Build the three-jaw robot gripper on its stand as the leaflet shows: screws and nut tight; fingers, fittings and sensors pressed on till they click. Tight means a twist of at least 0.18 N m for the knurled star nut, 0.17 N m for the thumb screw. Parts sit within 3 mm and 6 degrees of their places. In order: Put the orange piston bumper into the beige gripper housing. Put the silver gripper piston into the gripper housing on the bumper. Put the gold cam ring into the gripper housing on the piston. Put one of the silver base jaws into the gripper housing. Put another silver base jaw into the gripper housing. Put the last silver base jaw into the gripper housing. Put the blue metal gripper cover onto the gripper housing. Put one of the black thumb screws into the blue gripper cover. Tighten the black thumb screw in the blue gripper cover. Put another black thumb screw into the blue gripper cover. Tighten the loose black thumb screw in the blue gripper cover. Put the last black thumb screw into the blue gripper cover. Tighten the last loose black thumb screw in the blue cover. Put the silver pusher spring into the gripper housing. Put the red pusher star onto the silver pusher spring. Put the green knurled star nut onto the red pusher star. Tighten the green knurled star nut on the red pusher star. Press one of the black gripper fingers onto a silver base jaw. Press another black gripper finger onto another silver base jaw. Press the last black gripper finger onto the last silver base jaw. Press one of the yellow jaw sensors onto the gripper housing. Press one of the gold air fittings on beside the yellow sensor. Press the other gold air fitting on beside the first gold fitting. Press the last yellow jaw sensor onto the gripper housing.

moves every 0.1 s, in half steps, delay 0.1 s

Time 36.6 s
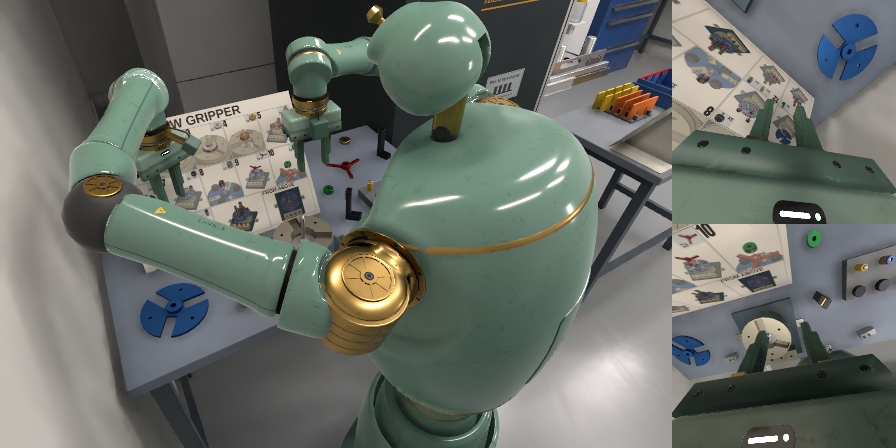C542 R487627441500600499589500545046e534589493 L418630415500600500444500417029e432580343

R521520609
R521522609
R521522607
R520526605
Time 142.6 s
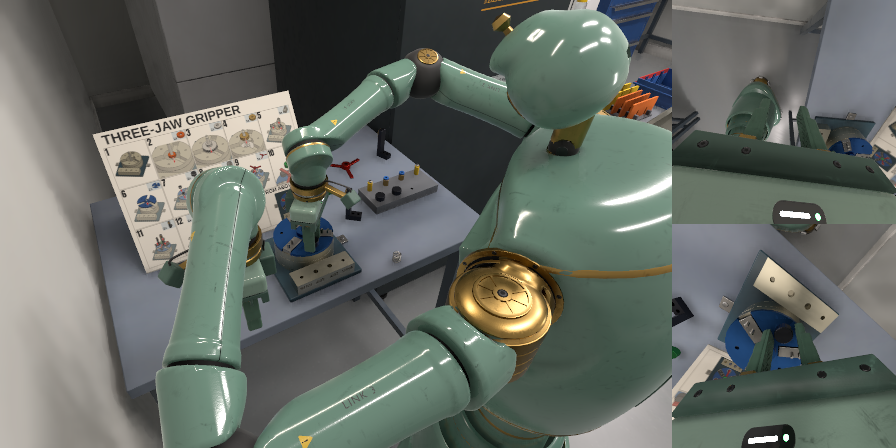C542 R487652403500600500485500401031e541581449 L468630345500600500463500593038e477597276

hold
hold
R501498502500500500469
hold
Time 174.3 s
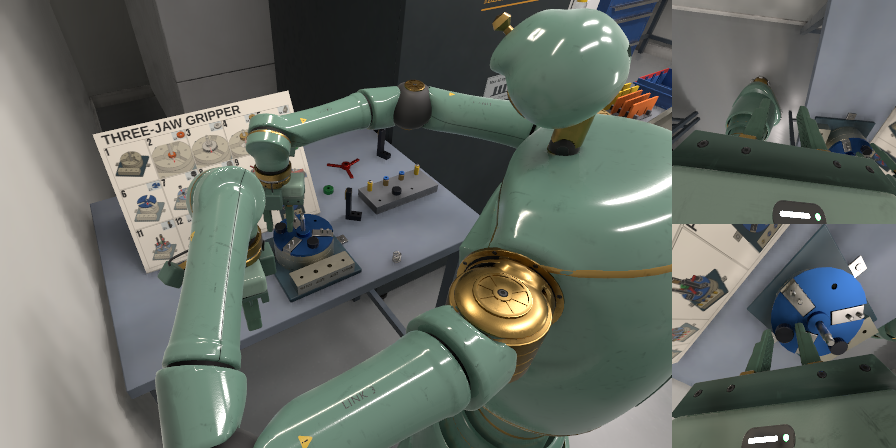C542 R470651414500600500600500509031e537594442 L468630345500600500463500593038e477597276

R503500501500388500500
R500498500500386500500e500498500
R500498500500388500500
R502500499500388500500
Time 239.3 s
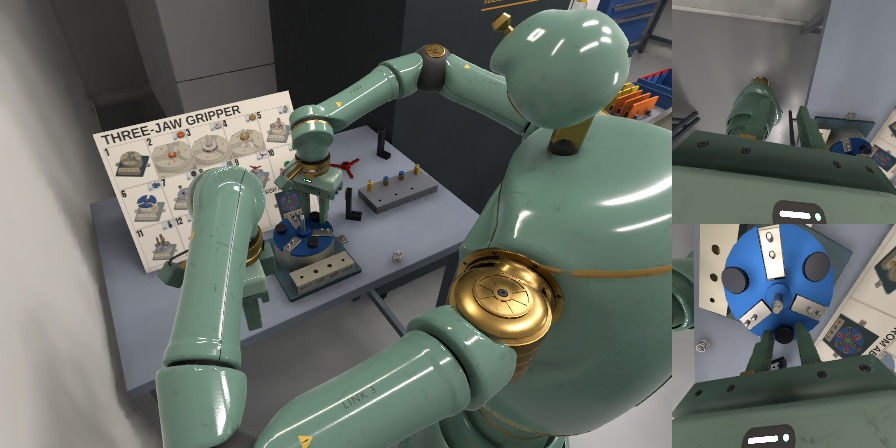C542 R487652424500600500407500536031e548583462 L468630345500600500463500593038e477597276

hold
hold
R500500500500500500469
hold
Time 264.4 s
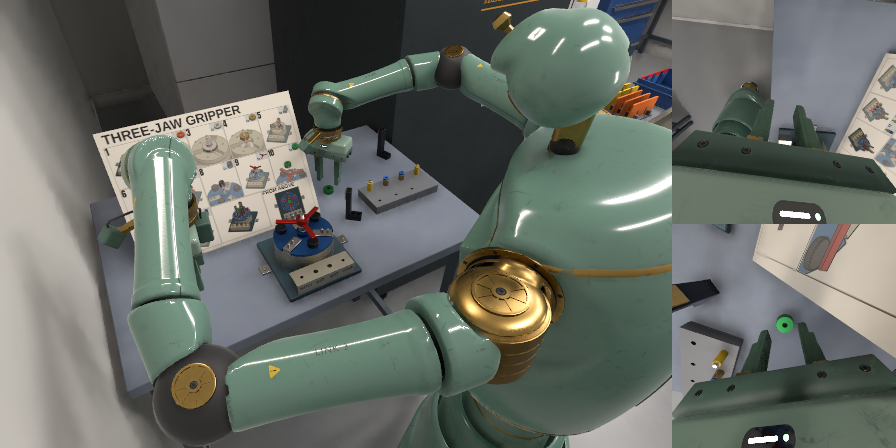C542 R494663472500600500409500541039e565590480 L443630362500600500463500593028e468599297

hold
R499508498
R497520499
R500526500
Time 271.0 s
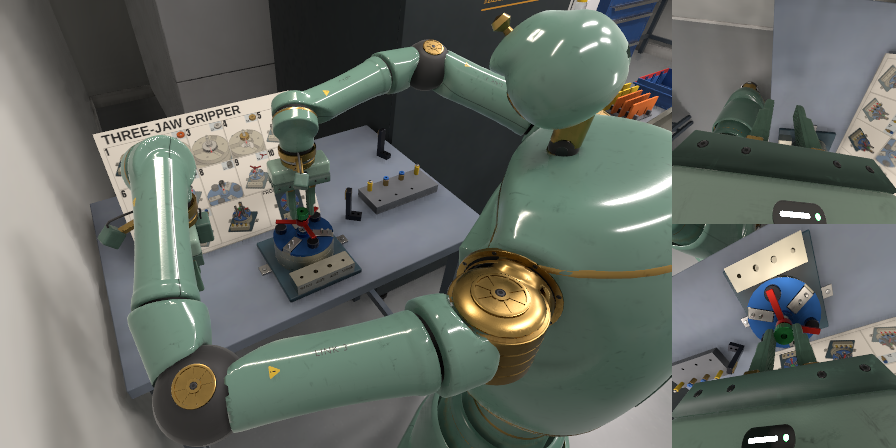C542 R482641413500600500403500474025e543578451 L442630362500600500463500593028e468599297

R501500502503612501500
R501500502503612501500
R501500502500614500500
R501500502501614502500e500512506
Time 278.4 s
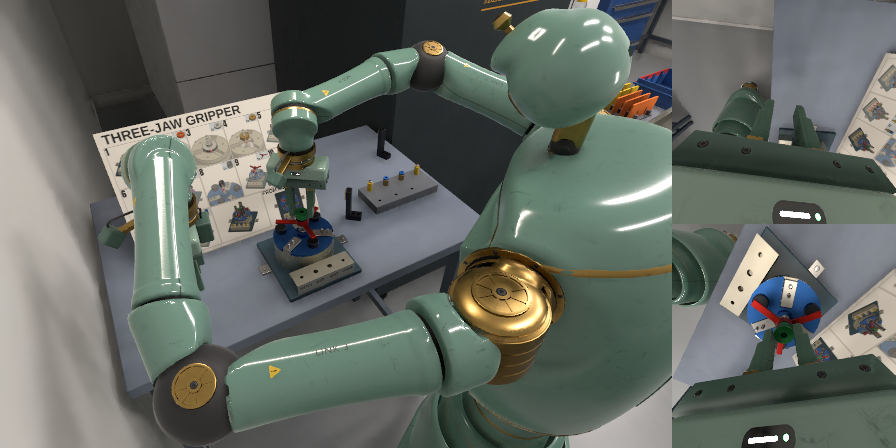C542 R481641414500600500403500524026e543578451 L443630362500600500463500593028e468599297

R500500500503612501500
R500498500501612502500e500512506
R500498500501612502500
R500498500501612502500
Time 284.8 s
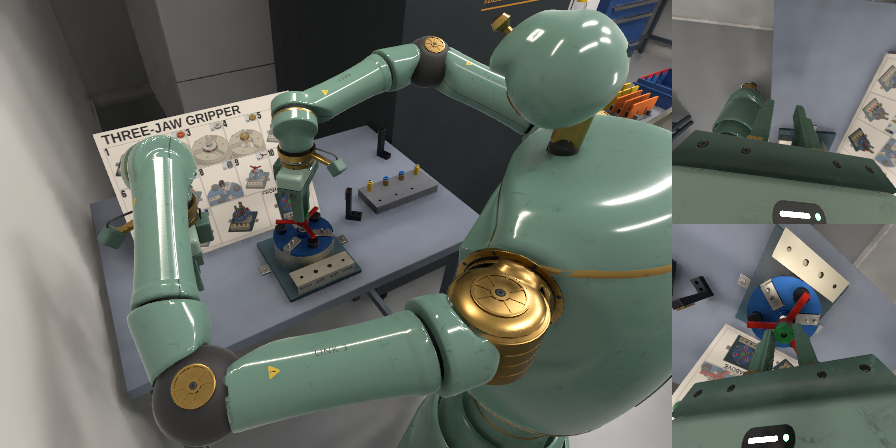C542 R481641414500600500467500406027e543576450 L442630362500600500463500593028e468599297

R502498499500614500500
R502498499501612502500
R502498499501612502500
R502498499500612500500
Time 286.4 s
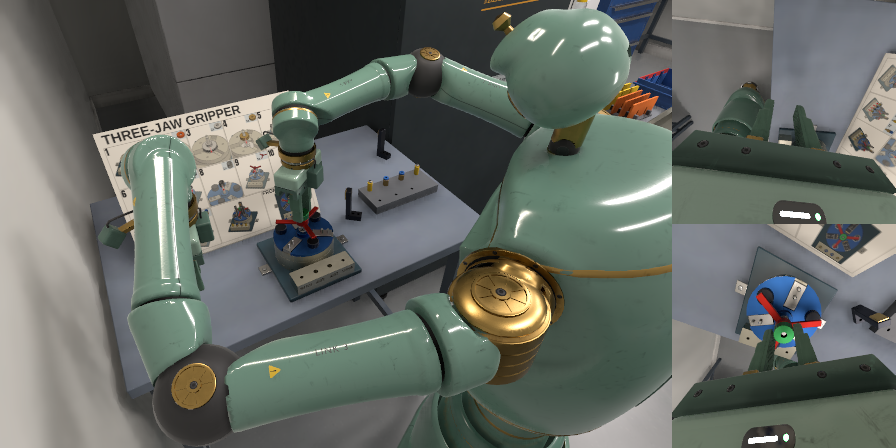C542 R482641414500600500549500587027e543583453 L443630362500600500463500593028e468599297

R500498500500614500500
R500498500500612500500
R500498500503612501500
R500498500503612501500
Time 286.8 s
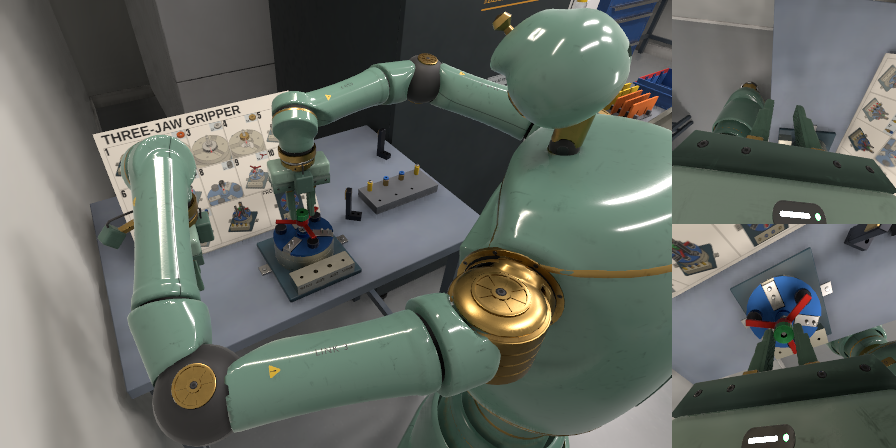C542 R482641414500600500598500522027e542586453 L443630362500600500463500593028e468599297

R500498500500612500500
R500498500500614500500
R500498500501614502500
R500498500501612502500
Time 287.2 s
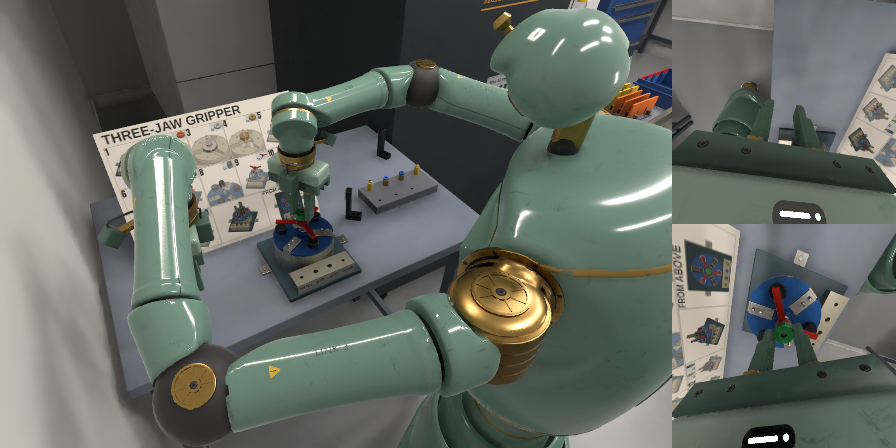C542 R482641414501600500582500443027e542588453 L443630362500600500463500593028e468599297

R500498500501604502500
R500498500501566502500
R500498500501526502500
hold
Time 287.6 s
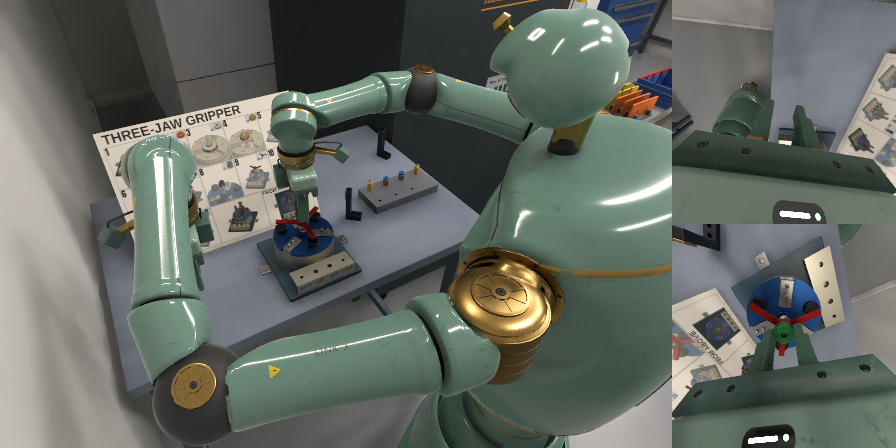C542 R482641414501600500526500403027e542591453 L443630362500600500463500593028e468599297

hold
R500498500500452500514
R500498500500406500507
R502498499500388500500
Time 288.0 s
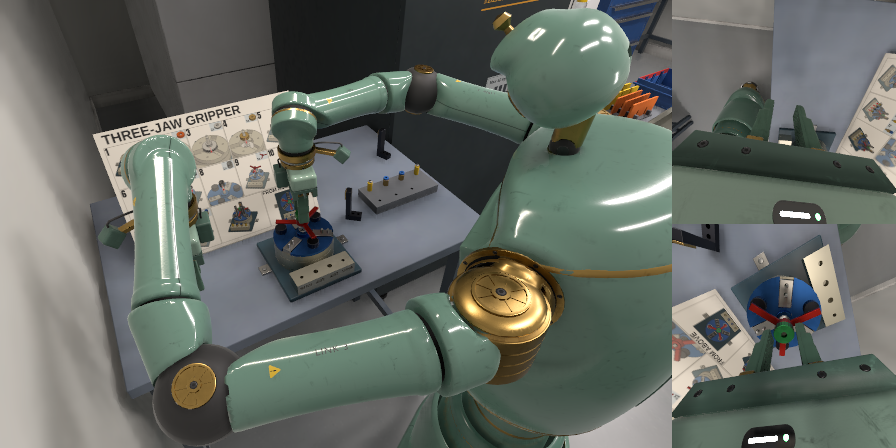C542 R481641414500600500536500407041e542590453 L443630362500600500463500593028e468599297

R502498499500388500500
R503500501500388500500
R502500499500388500500
R502498499500388500500e499492498
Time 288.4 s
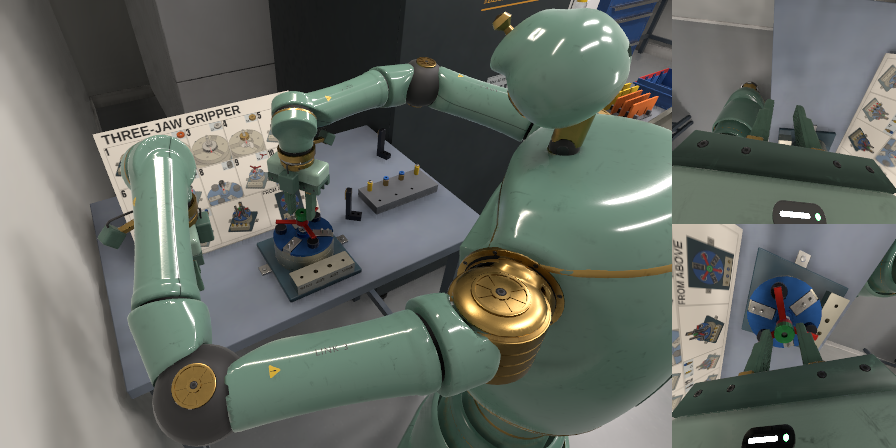C542 R481641414500600500593500464034e542587453 L443630362500600500463500593028e468599297

R502498499500386500500
R500498500500386500500
R500498500500388500500
R502500499500388500500
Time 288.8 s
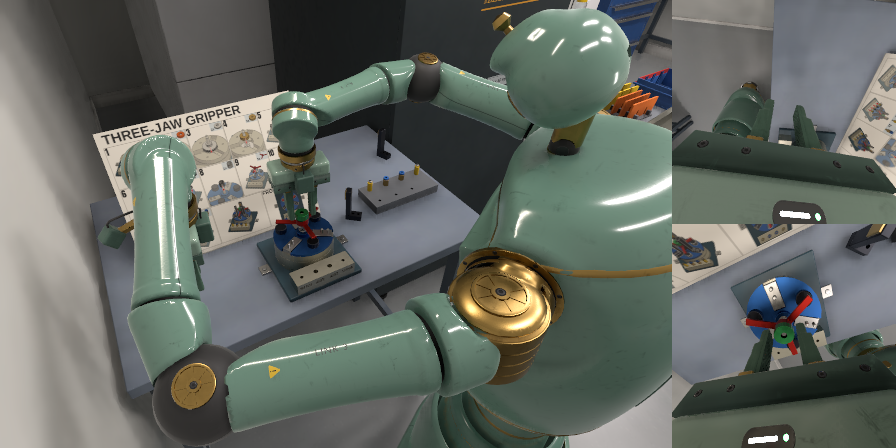C542 R481641414500600500589500545034e543584453 L443630362500600500463500593028e468599297

R502500499499388498500
R502498499499386498500
R502498499500386500500
R500498500498388501500
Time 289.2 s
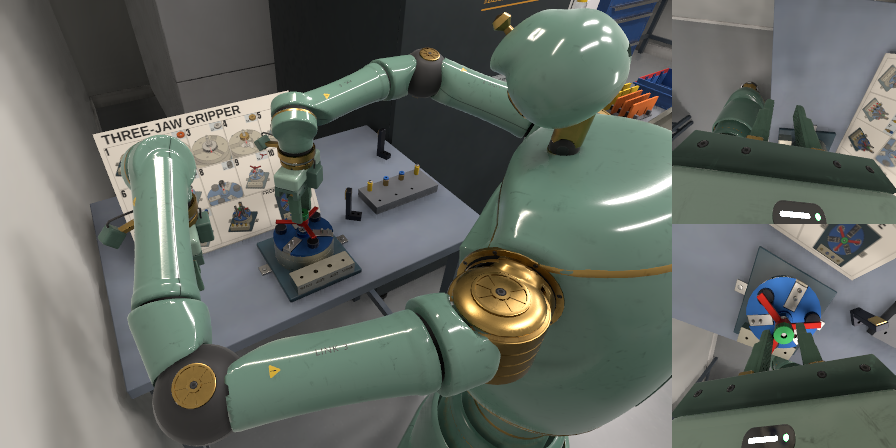C542 R481641414501600500526500596034e543582452 L443630362500600500463500593028e468599297

R500498500498390501500
R502500499500388500500
R502500499500388500500
R502498499499388498500
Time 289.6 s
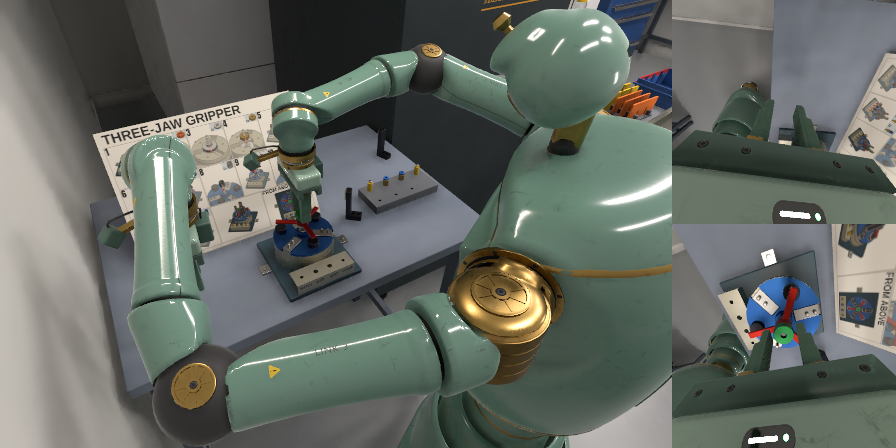C542 R481641414500600500447500585034e543580452 L443630362500600500463500593028e468599297

R500498500500388500500
R500498500500386500500
R502498499499388498500
R502498499499388498500
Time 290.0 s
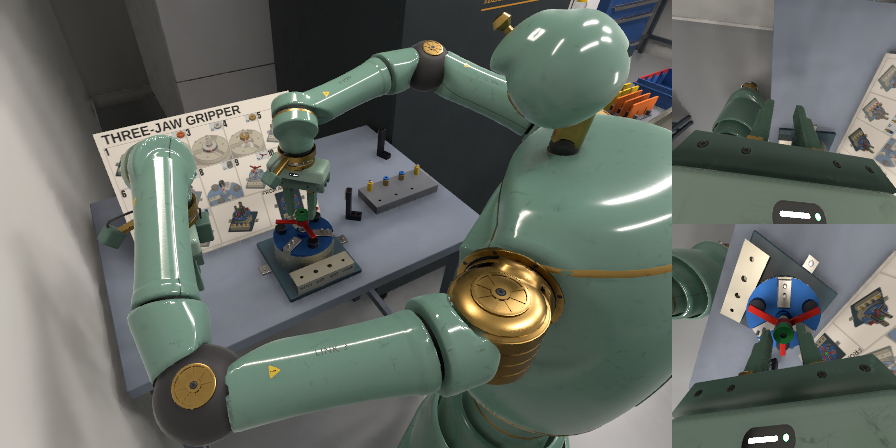C542 R481641414500600500402500517034e543578451 L443630362500600500463500593028e468599297

R503500501500388500500
R501500502500388500500
R500498500499388498500
R501498497499388498500
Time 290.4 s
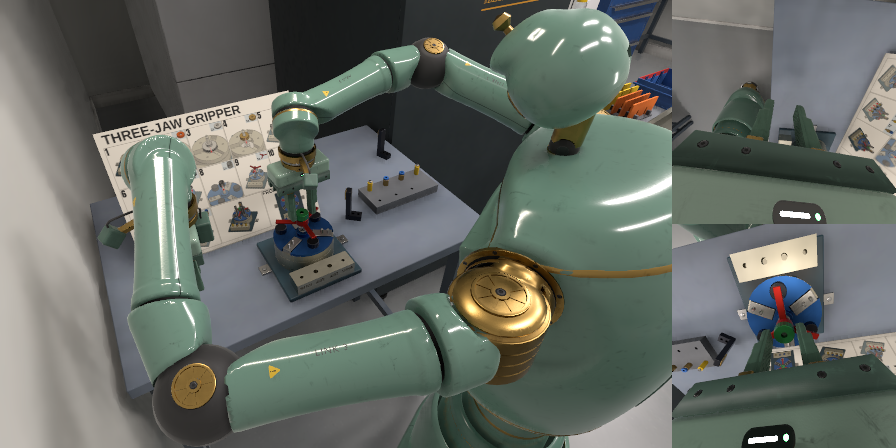C542 R481641414500600501421500439034e543577450 L443630362500600500463500593028e468599297

R502500499500394500500
R503500501500434500500
R502498499500476500500
R500498500
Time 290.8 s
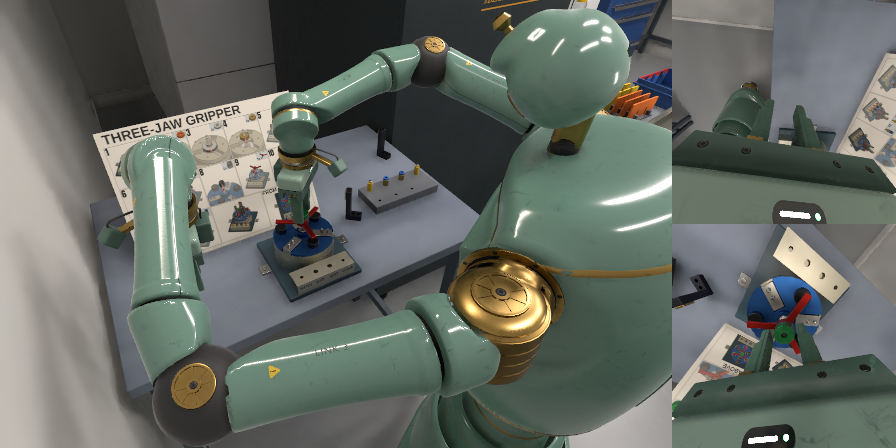C542 R482641414500600501478501402034e544576450 L443630362500600500463500593028e468599297

hold
R502498499500500500466
hold
hold
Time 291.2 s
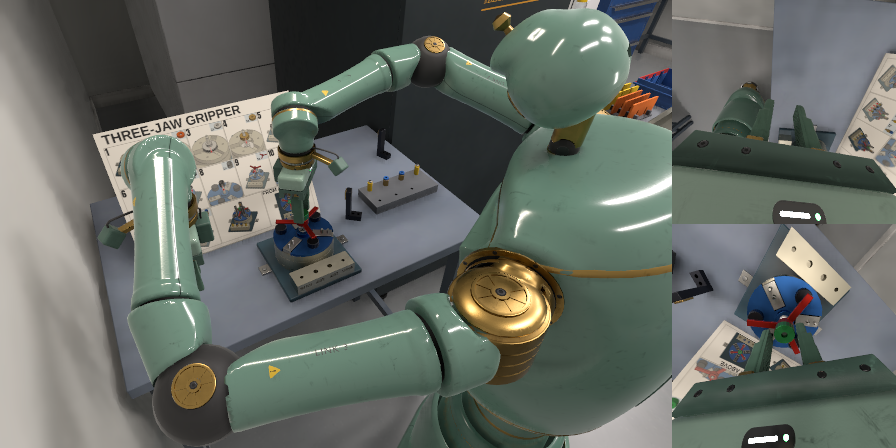C542 R481641414500600500480500402027e543576450 L443630362500600500463500593028e468599297

hold
R502498499500508500500
R502498499500546500500
R502498499500588500500
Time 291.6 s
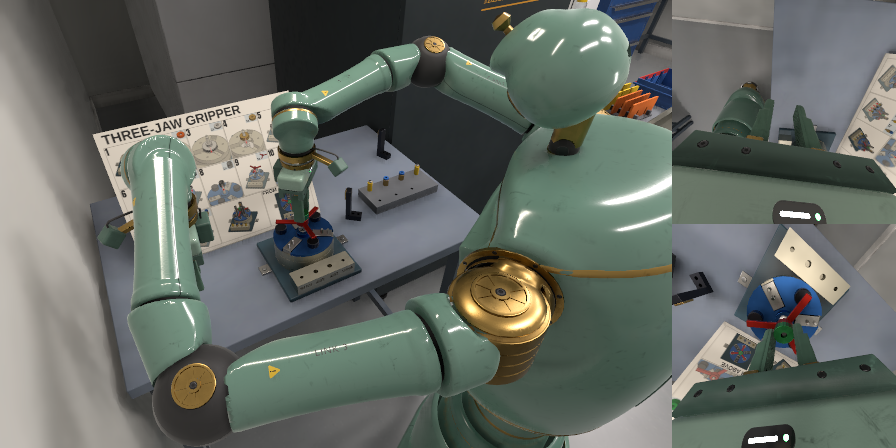C542 R481641414500600501475501403026e543576450 L443630362500600500463500593028e468599297

R502498499500610500500e500512506
R502498499500612500500
R502498499501612502500
R500498500501612502500
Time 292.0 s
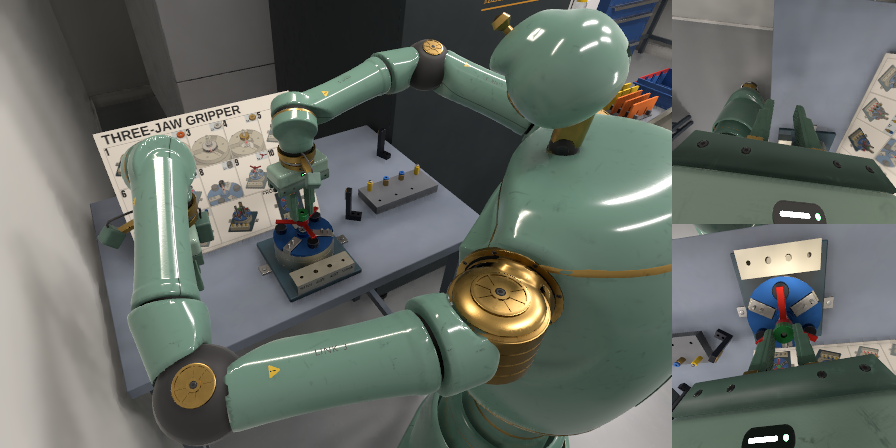C542 R481641414500600500414500450026e543577451 L443630362500600500463500593028e468599297

R500498500501614502500
R500498500501612502500
R500498500501612502500
R500498500501612502500
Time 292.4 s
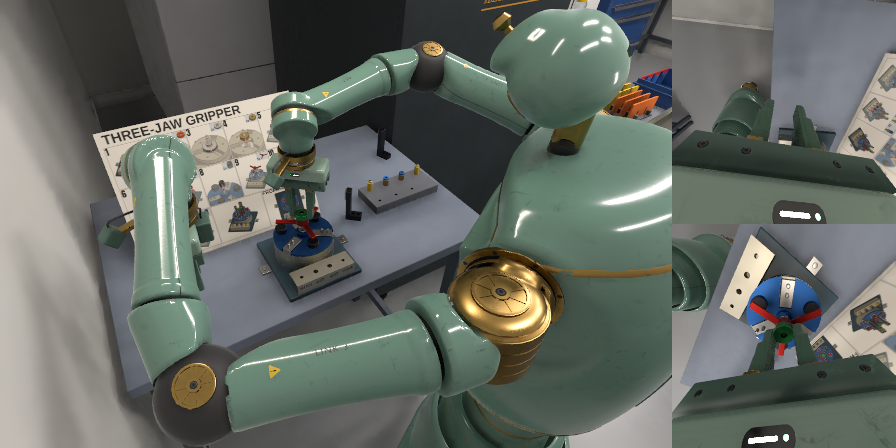C542 R482641414501600500405500530026e543578451 L443630362500600500463500593028e468599297

R500498500501612502500
R500498500501612502500
R500498500501612502500
R500498500501614502500
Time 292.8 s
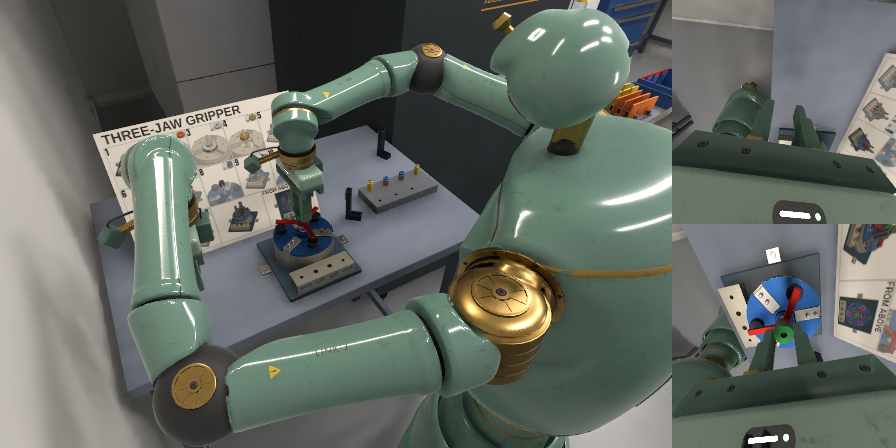C542 R482641414500600500458500591026e543580452 L443630362500600500463500593028e468599297

R500498500500612500500
R502498499500612500500e497516503
R502498499502612499500
R502498499502612499500
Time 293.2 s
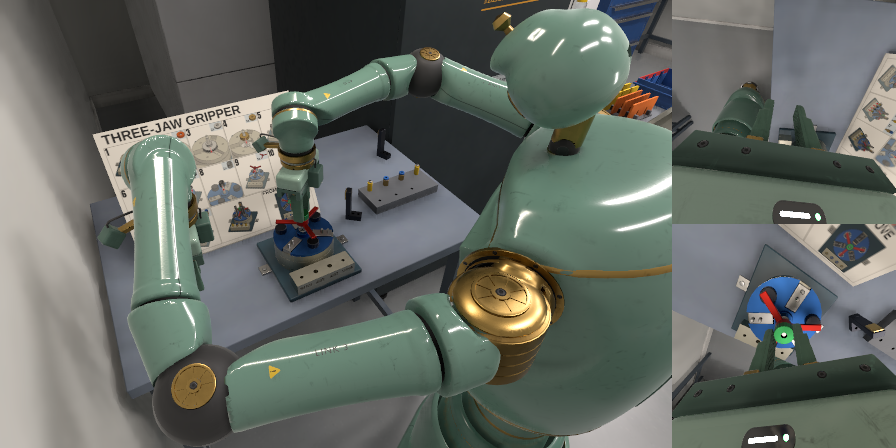C542 R481641414500600500539500592025e543582452 L443630362500600500463500593028e468599297

R502498499500612500500
R500498500500612500500
R500498500500612500500
R500498500503612501500
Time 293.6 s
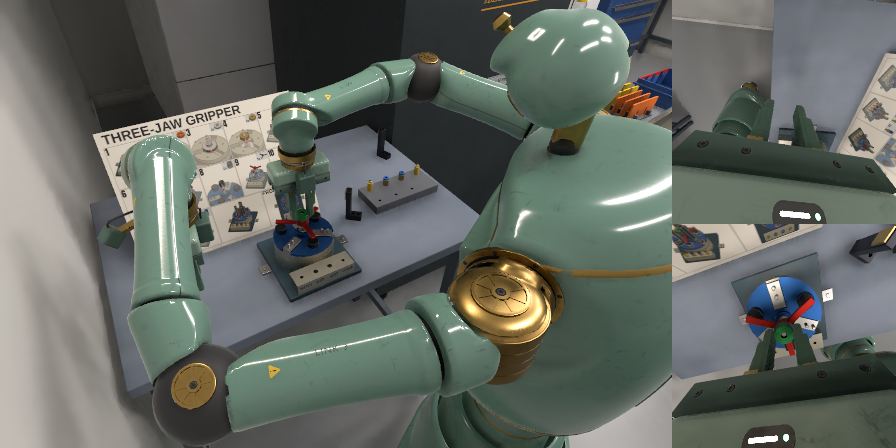C542 R482641414500600500594500534025e543584453 L443630362500600500463500593028e468599297

R500498500503612501500
R500498500500614500500
R500498500501612502500
R500498500501612502500
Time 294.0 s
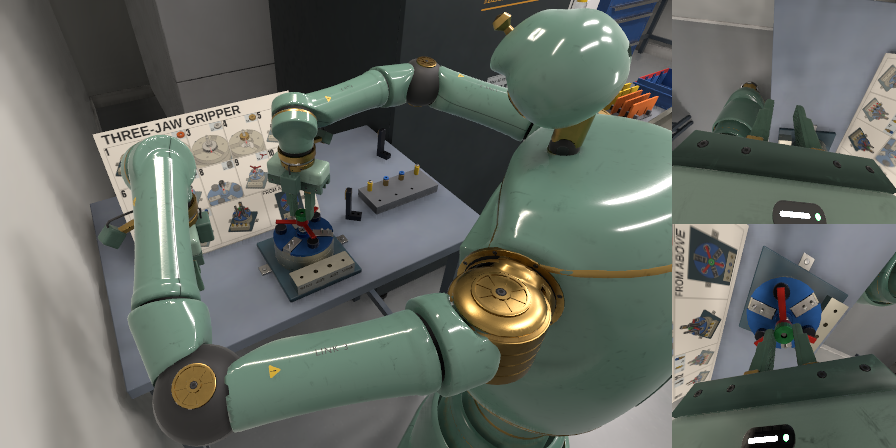C542 R482642414501600500588500453025e542587453 L443630362500600500463500593028e468599297

R500498500501612502500
R500498500501606502500e499522503
R500498500501568502500
hold
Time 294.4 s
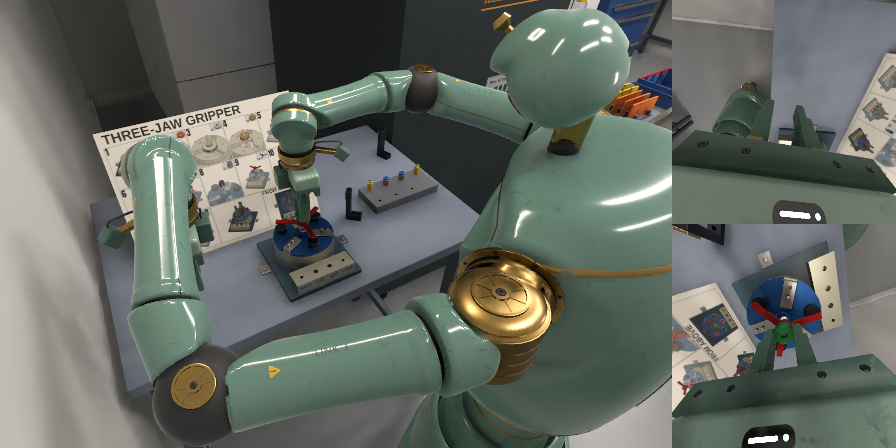C542 R482642414501600500530500405025e542591453 L443630362500600500463500593028e468599297

hold
hold
R500498500500454500514
R500498500500408500509
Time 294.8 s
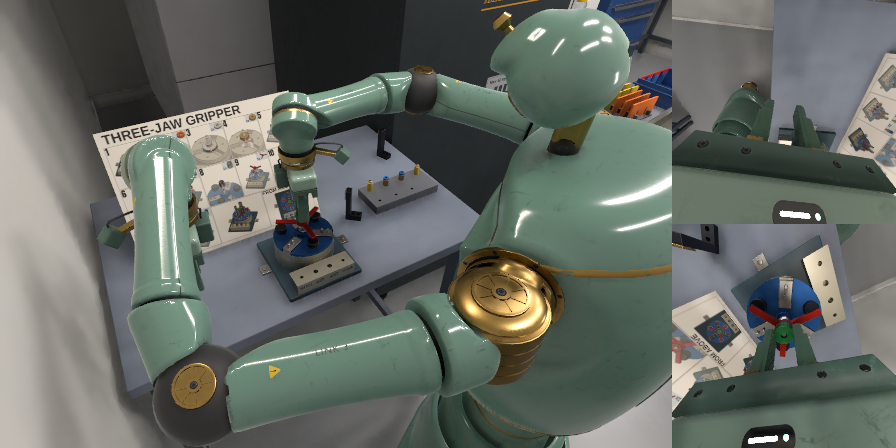C542 R482642414501600500529500404026e542591453 L443630362500600500463500593028e468599297

R500500500500390500500
R502500499500390500500
R502498499500390500500
R502498499500388500500
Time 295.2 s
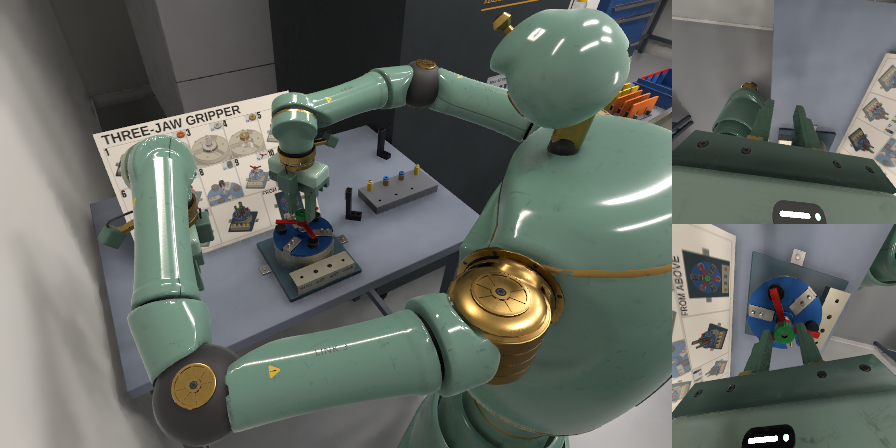C542 R482642414500600500589500454034e542588453 L443630362500600500463500593028e468599297

R502498499500388500500
R502500499499388498500
R500498500499390498500
R500498500500390500500
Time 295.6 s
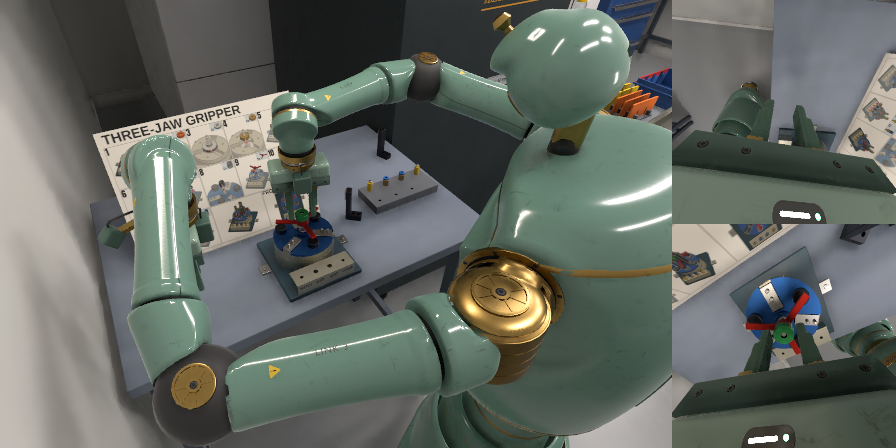C542 R482642414501600500594499535034e543585453 L443630362500600500463500593028e468599297

R502498499498390501500
R502500499500390500500
R502500499500390500500
R500498500500388500500
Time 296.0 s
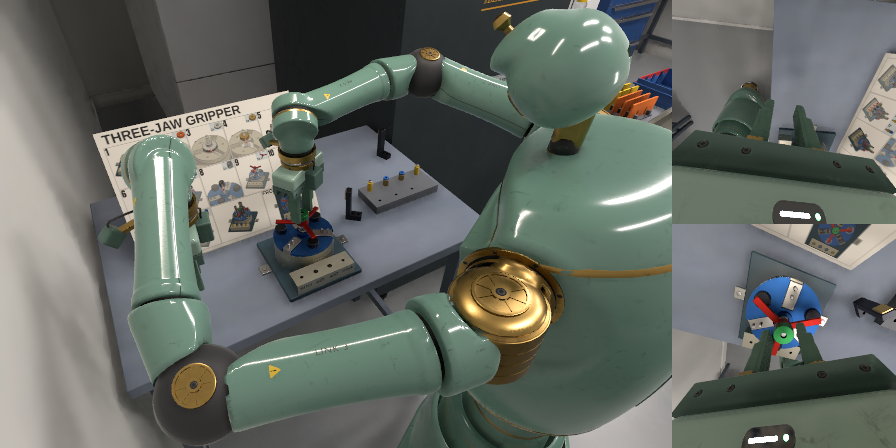C542 R481642414500600501539500592034e543582452 L443630362500600500463500593028e468599297

R502498499499390498500
R502498499499390498500
R500500500498390501500
R500498500498390501500
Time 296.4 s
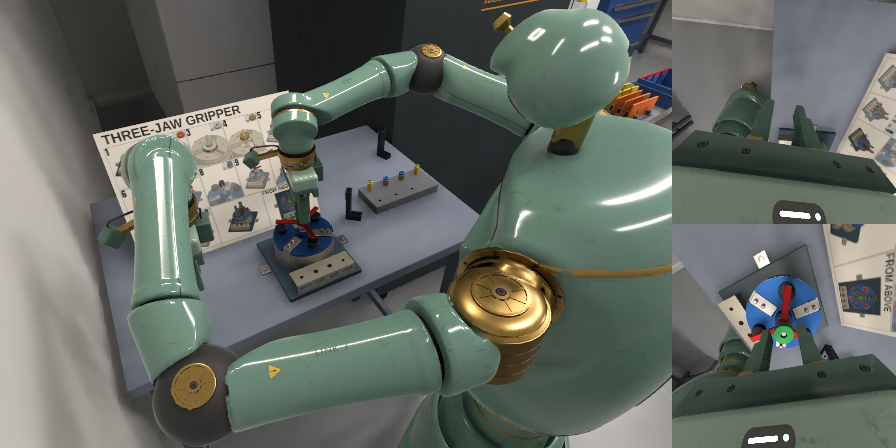C542 R481642414500600500459500591034e543580451 L443630362500600500463500593028e468599297

R502498499500390500500
R502498499500388500500
R502500499499388498500
R500498500499390498500
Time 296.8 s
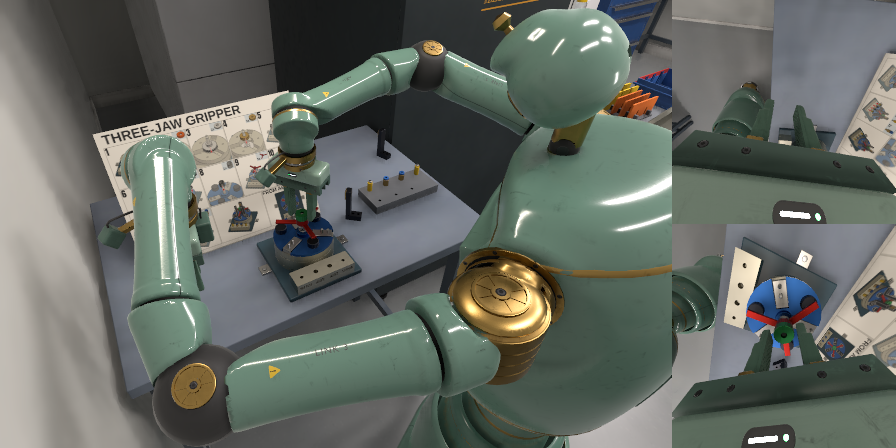C542 R482641414500600500405500533034e543578451 L443630362500600500463500593028e468599297

R500498500500390500500
R502498499500398500500
R503498501500436500500
R502500499500476500500
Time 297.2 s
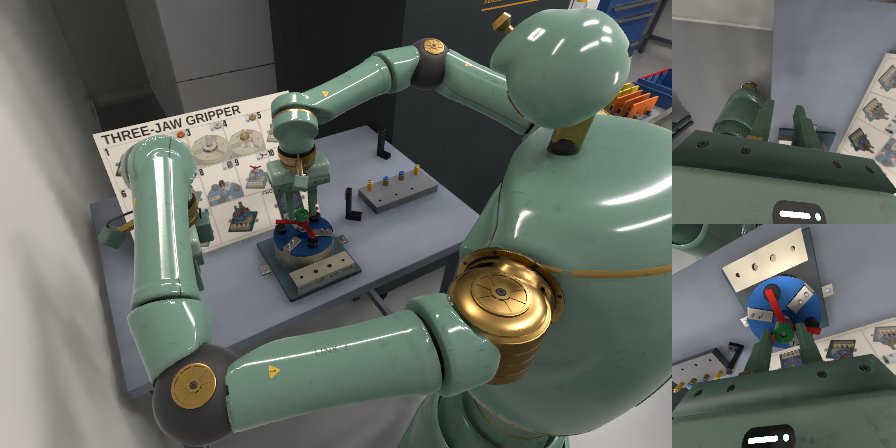C542 R481641414500600501409500459034e543577450 L443630362500600500463500593028e468599297

hold
hold
R500498500500500500466
hold
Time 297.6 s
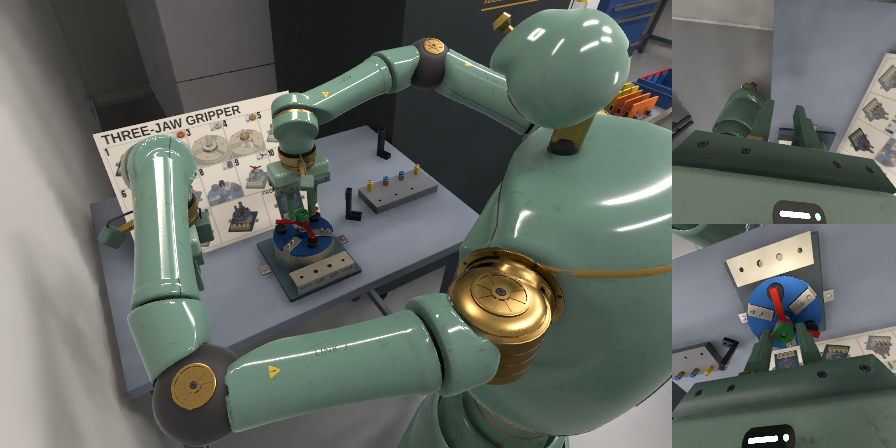C542 R481642414500600501411500454034e543577450 L443630362500600500463500593028e468599297

hold
hold
R502498499500508500500
R502498499500546500500e500512506
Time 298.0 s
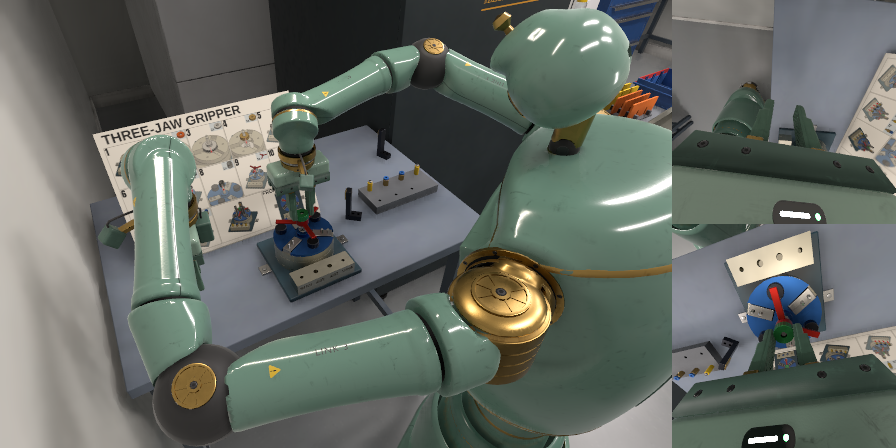C542 R481642414500600501411500455026e543577450 L443630362500600500463500593028e468599297

R502498499500586500500
R500498500500604500500
R500498500501608502500
R500498500501610502500
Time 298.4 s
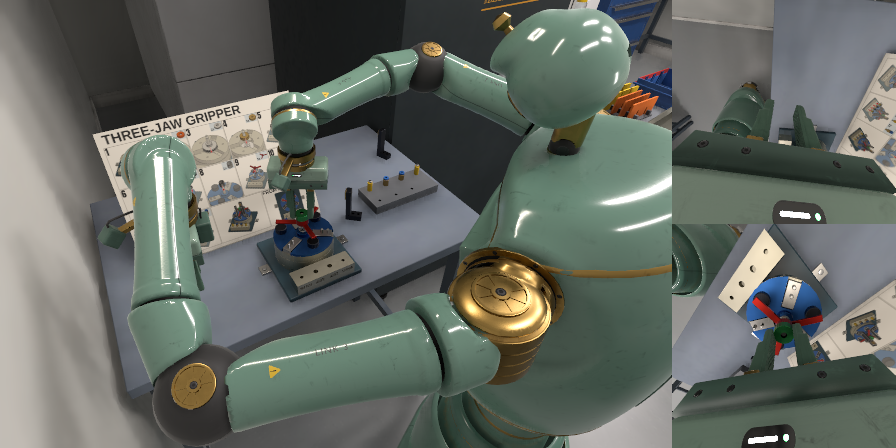C542 R482642414501600500401501515025e543579451 L443630362500600500463500593028e468599297

R500498500501608502500
R500498500501608502500
R500498500501608502500
R500498500501610502500
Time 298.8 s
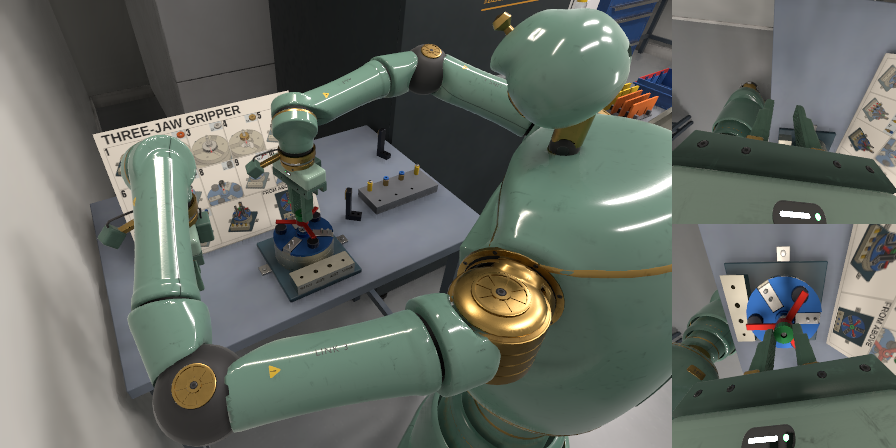C542 R482642414501600500442501582025e543580452 L443630362500600500463500593028e468599297

R500498500503610501500
R500498500503610501500
R500498500503608501500
R500498500503608501500
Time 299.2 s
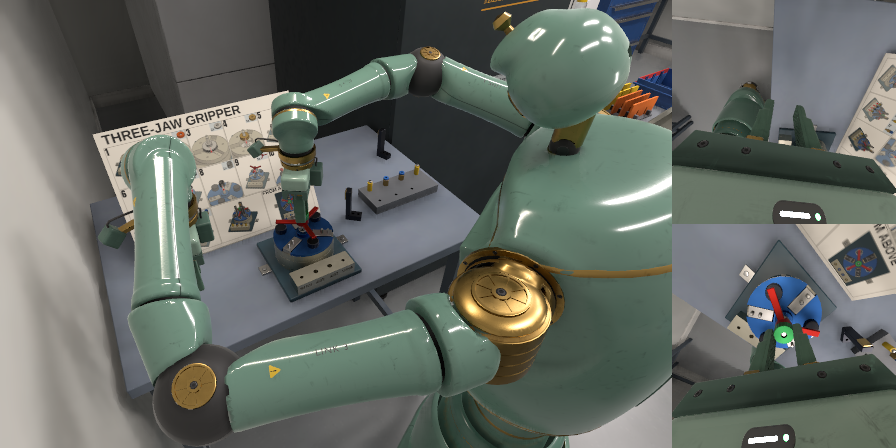C542 R482642414500600500519500598025e543582452 L443630362500600500463500593028e468599297

R500498500503610501500
R500498500501610502500
R500498500500610500500
R502498499500612500500
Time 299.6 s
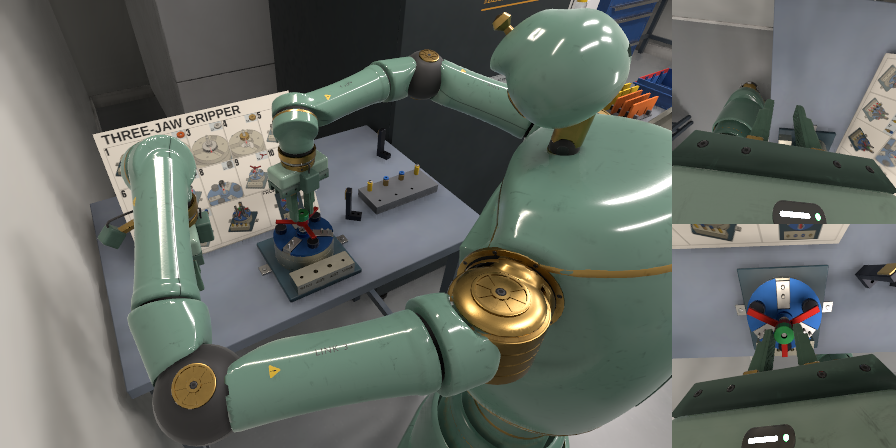C542 R481642414500600500583500556027e543583453 L443630362500600500463500593028e468599297

R501498497500612500500
R501498497500612500500e496520501
R499500498501610502500
R500500500501612502500
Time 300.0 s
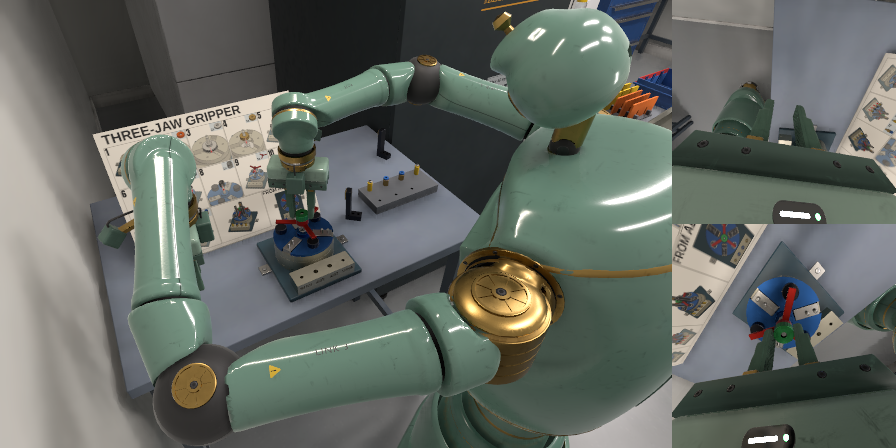C542 R482642414500600500598500479028e542586453 L443630362500600500463500593028e468599297

R500500500500604500500
R500500500500568500500
hold
hold
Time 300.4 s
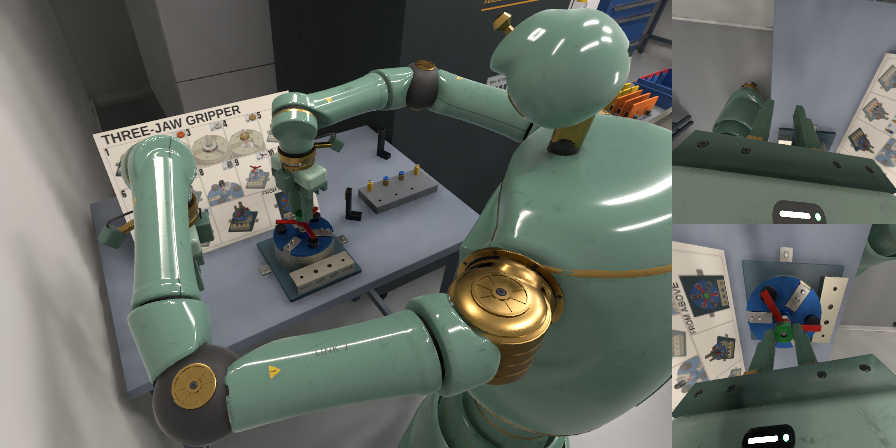C542 R481642414500600500569500428026e542589453 L443630362500600500463500593028e468599297

hold
R501500502500524500500
R501500502500542500500
R500500500500532500500
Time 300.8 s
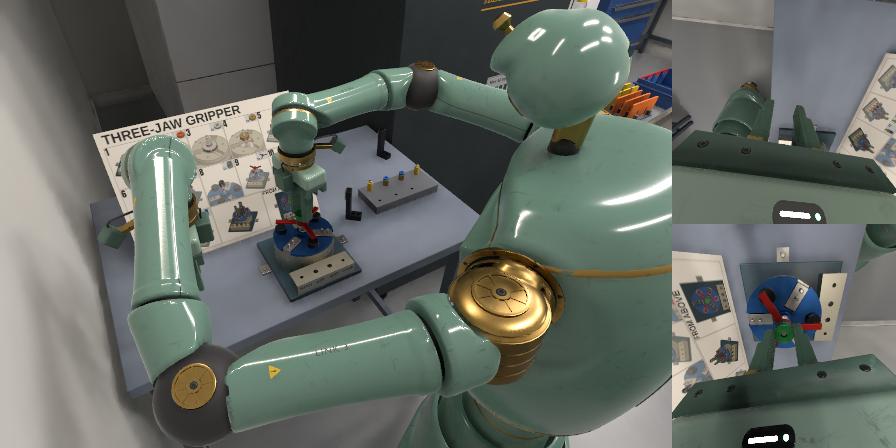C542 R482642414500600500562500421026e542589453 L443630362500600500463500593028e468599297

R500500500500514500500
hold
hold
R500498500500504500515
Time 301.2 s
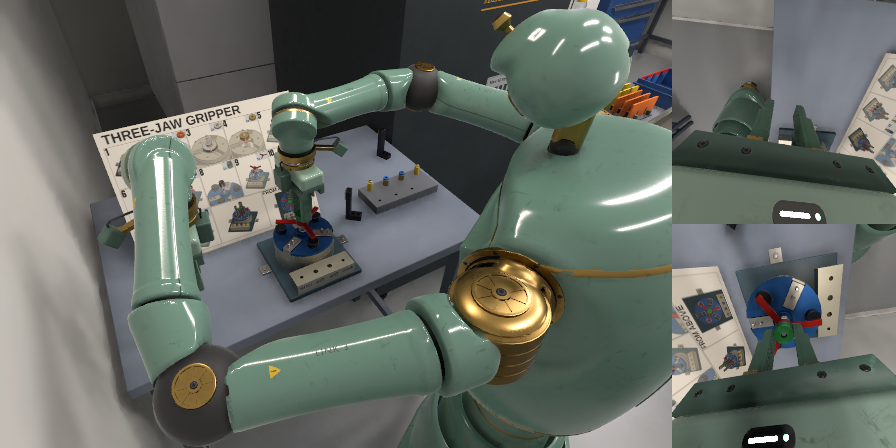C542 R482642414500600500555500416027e542590453 L443630362500600500463500593028e468599297

R500498500500502500509
hold
hold
hold
R502500499
